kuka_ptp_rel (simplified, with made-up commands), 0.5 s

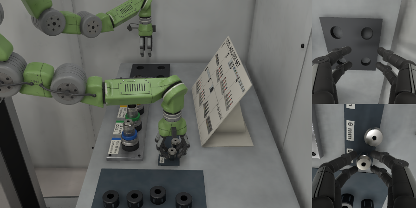R joints -6 10 52 25 33 -105 35, 579 -143 37, 0 0 -100, 100 8 0, 26, tips 19 -21 147, 18 21 147, -18 22 146, -18 -22 147. L joints 39 17 41 45 133 130 1, 486 523 118, 0 0 -100, 6 100 0, 52, tips 18 34 147, 18 -34 147, -18 -34 146, -18 35 147. Torso joints 817. Base. Camera 532 -1003 812, 0 83 -55, 100 -1 -3

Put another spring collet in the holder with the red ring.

R: PTP_REL {A1 -0.01, A2 0.17, A3 -0.42, A4 -0.07, A5 -0.21, A6 0.44, A7 -0.20}
R: GRIP(5.0)
R: SET_thumb({thumb_x 0.0, thumb_y 6.2, thumb_z -1.4})
R: SET_index({index_x 0.0, index_y -6.9, index_z -1.8})
R: SET_middle({middle_x 0.0, middle_y -6.8, middle_z -2.0})
R: SET_ring({ring_x 0.0, ring_y 7.0, ring_z -2.0})
L: GRIP(52.0)
